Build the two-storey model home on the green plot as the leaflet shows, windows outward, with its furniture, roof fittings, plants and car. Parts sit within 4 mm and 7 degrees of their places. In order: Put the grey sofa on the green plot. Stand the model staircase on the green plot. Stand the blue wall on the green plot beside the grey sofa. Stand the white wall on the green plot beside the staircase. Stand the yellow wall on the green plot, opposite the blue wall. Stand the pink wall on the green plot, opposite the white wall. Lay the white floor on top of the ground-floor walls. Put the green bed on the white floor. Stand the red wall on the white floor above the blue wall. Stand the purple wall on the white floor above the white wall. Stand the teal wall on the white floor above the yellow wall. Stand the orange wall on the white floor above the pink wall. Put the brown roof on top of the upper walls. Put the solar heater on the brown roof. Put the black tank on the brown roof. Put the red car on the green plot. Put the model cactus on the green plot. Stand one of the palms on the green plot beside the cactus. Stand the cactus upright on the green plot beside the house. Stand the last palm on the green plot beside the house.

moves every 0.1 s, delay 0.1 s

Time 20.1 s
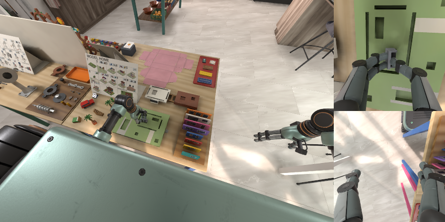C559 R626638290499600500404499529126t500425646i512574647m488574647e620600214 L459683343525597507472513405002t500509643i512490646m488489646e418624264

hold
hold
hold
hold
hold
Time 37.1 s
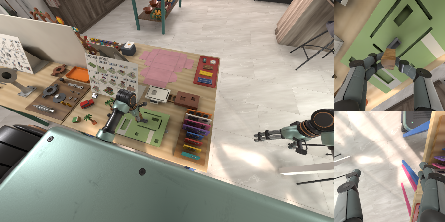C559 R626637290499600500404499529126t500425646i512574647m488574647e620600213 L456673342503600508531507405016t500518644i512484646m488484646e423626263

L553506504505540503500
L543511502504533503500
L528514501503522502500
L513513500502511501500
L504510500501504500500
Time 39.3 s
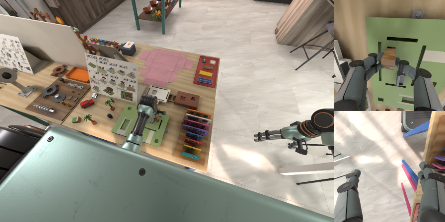C559 R626638290499600500404499529126t500425646i512574647m488574647e620599213 L480681345504599513471514405016t500518644i512484646m488484646e454628260

hold
hold
L500501500498499501500
L501502501496499501500
L501503501
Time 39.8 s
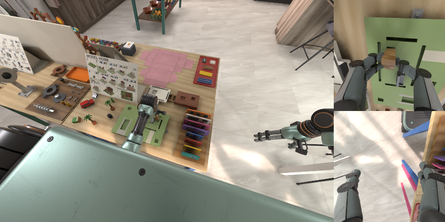C559 R626638290499600500404499529126t500425646i512574647m488574647e620599213 L480682345503599511471512405016t500518644i512484646m488484646e454628261

L499505500
L498505499
L499505498
L499505498
L500505499
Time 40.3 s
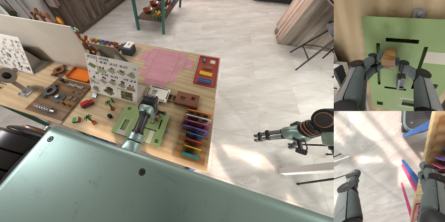C559 R626637290499600500404499529126t500425646i512574647m488574647e620599213 L480684345503599510471510405016t500518644i512484646m488484646e454628263

L500506499
L500503500
hold
hold
Rt500506500i500494500m500494500 Lt500487495i500510496m500510496
Rt500512500i500488500m500488500 Lt500497499i500502499m500503499
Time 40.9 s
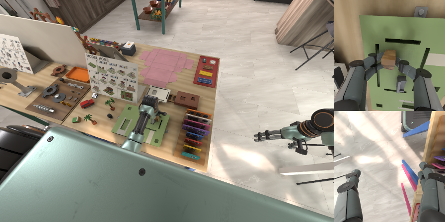C559 R626638290499600500404499529126t500425646i512574647m488574647e620599213 L480686345503599510471510405016t500518644i512484646m488484646e454628263

Lt500501500i500499500m500499500
R501499499500501500500t500510499i500490499m500490499 Lt500502500i500498500m500498500
R510498499500509500500t500507500i500489500m500489500 Lt500503500i500497500m500497500
R523498499501519500500t500506500i500489500m500489500 Lt500505500i500494500m500493500
R539499497501532500500t500505500i500488500m500488500 L500498500t500508500i500493500m500492500
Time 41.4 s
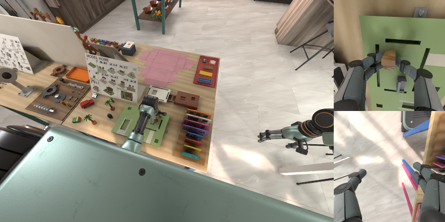C559 R628637290499600500406499534101t500440646i512558647m488558647e621598212 L480686345503599510471510405021t500521645i512482646m488482646e454628263

R551500496502541500500t500506500i500489500m500489500 L500495500t500505500i500494500
R556498495502546499500t500507500i500488500m500488500 L499488499
R557497494502548499500t500508500i500488500m500488500 L498479497
R555497494502547500500t500509500i500488500m500488500 L493469490499501500500i500499500
R553498493502545500500t500509500i500488500m500488500 L485466480
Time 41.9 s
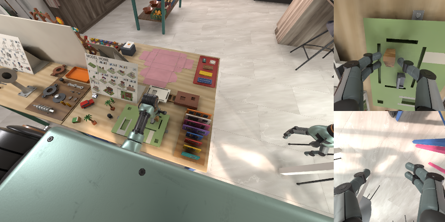C559 R655637288500600503456497590075t500449646i512541647m488541647e627588212 L480681345503599510471510405035t500527645i512475646m488474646e454628262

R547499495502540500500t500509500i500488500m500488500 L475482466498501501500
R539499498502534500500t500509500i500488500m500488500 L467501454497501501500
R527499499501524500500t500511500i500488500m500488500 L463508450497501501500
R517498499501516499500t500512500i500494500m500494500 L463508449496501501500
R507499499500508499500t500512500i500495500m500495500 L464507450496501501500
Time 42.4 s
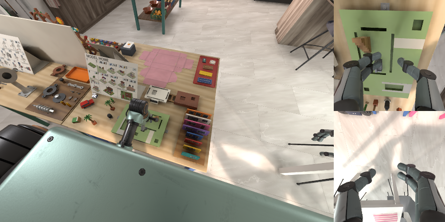C559 R679637286501600506523494597045t500462646i512524647m488524647e628586221 L467674325502600506469507405035t500527645i512475646m488474646e442629246

Rt500513500 L466508452497501501500
Rt500503499i500496499m500496499 L469509456497502501500
Rt500511496i500490497m500490497 L475509463
Rt500503499i500498499m500498499 L482507474498500501500
Rt500511497i500494498m500494498 L487505483
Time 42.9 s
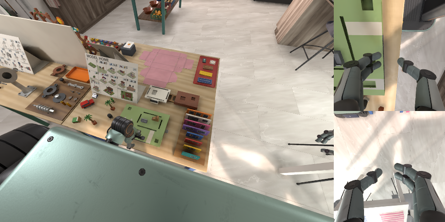C559 R681637286502600506530494595024t500476645i512517646m488517646e629587223 L451679301500600501467501406035t500527645i512475646m488474646e419620227

Rt500499502i500505502m500505502 L494502493
Rt500501500i500500501m500500501
Rt500497502i500505501m500505501
hold
Ri500503500m500503500
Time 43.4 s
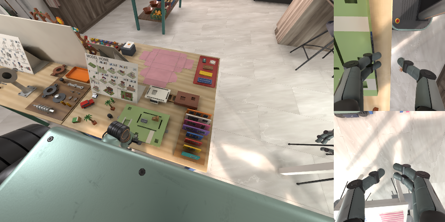C559 R681637286502600506530494595018t500481644i512516646m488516646e629587223 L448680297499600500467500406035t500527645i512475646m488474646e414617224

hold
R498497499
hold
R498497499
hold
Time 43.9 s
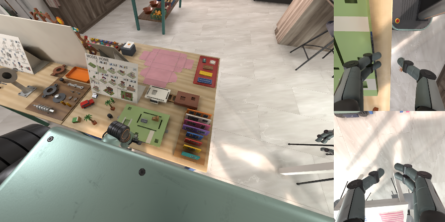C559 R681637286502600506530494595022t500480645i512519646m488519646e629587223 L448680297499600500467500406035t500527645i512475646m488474646e414617224

hold
hold
B500501500
R499499499 B499506500
B498513500
R497497499 B497521500
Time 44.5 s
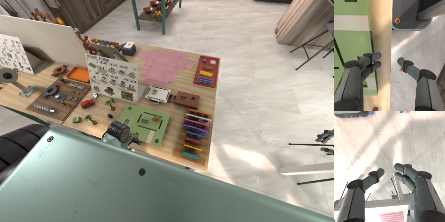C559 R680638286501600506530494595022t500480645i512519646m488519646e628586223 L447680297499600500467500406035t500527645i512475646m488474646e414617224

L496501500500501499500 B497528500
B496536501
L497500500 B495542501
B494548500
B493553500
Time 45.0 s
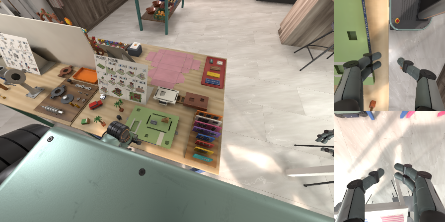C559 R681637286502600506530494595022t500480645i512519646m488519646e631586222 L447680297500600500466500406035t500527645i512475646m488474646e415617224

B493558501
B492562501
B492564500
B492567500
B492570501
